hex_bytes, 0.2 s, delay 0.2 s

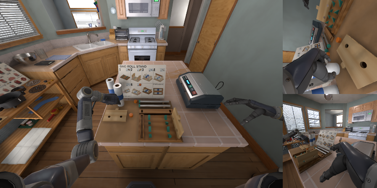R 498 410 310, -77 64 -2, -36 -41 84, 96, tips 15 -12 123, 20 103 125, 4 106 125, -13 106 122, -29 104 102. L -199 538 493, 5 86 50, -100 4 3, 26, tips 15 -18 124, 15 -75 125, 6 -44 74, -10 -40 66, -21 -39 59. Base. Head 0 41. Camera 1533, 0 66 75, 100 0 0

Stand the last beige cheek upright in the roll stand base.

8008008008008008000008008008008008008008008008008008008008008008008807FC8C6800800800B9C800800800800800800800800800800800800800800800800800800800800
